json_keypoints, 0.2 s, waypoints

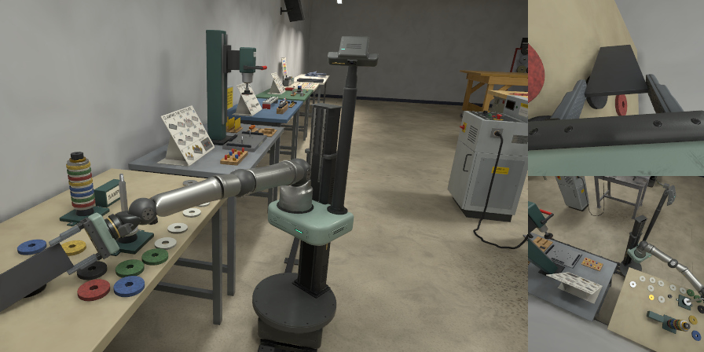R 989 59 90, 96 -4 -29, 27 -23 93, 76. Base. Camera 1186 977 601, -66 -68 -33, -73 69 3
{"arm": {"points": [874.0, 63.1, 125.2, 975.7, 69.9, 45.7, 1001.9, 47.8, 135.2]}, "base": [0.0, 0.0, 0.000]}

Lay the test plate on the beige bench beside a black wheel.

{"arm": {"points": [875.7, 53.4, 125.2, 980.5, 70.1, 54.8, 1000.5, 27.9, 126.1]}, "base": [-0.3, -0.2, 0.000]}
